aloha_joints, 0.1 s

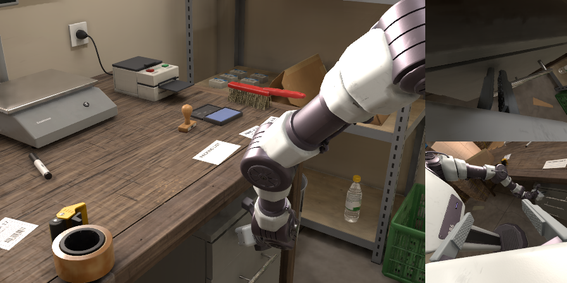R joints 60 57 -28 138 -62 36 -74, 328 -80 612, -16 86 -48, 96 3 -28, 104. L joints 44 23 -125 47 20 -43 -57, 603 299 51, 80 22 -56, 26 -96 0, 10. Torso joints 681. Camera -441 565 827, 89 -16 -42, -18 -98 0
[0.774, 0.393, -2.187, 0.814, 0.345, -0.757, -0.990, 0.09, 1.056, 0.998, -0.481, 2.405, -1.088, 0.632, -1.295, 1.00, 0.681]

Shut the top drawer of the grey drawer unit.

[0.770, 0.390, -2.175, 0.785, 0.341, -0.729, -0.991, 0.10, 1.057, 0.997, -0.481, 2.404, -1.089, 0.632, -1.294, 1.00, 0.680]
